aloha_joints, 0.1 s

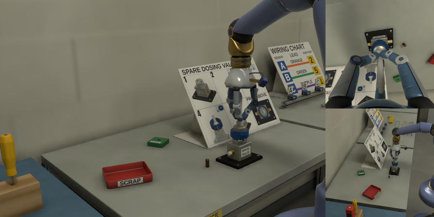R joints 40 11 1 102 0 68 -70, 381 -258 146, -1 1 -100, 85 52 0, 6, tips 0 -10 146, 11 3 147, -8 8 146. Torso joints 456. Camera 57 733 443, 50 -83 -25, -86 -51 -4
[0.693, 0.197, 0.017, 1.773, -0.002, 1.180, -1.223, 0.04, 0.000, -0.010, 0.146, 0.011, 0.003, 0.147, -0.008, 0.008, 0.146, 0.456]

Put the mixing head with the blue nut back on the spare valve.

[0.691, 0.201, 0.017, 1.772, -0.002, 1.177, -1.220, 0.05, 0.001, 0.006, 0.137, -0.016, -0.003, 0.131, 0.007, -0.011, 0.132, 0.456]
